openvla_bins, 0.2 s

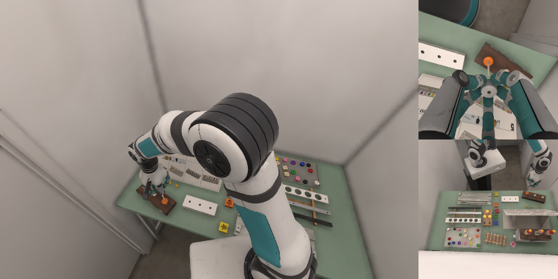R -218 207 740, 0 69 72, -59 -58 56, 20, tips 0 -18 146, 18 -6 147, 11 15 147, -10 14 147, -16 -5 146. Base. Camera 878, 0 -70 -72

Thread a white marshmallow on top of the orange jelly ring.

129 132 135 128 128 128 8 128 128 128 128 128 128 127 129 127 128 128 128 128 128 128 128 128 128
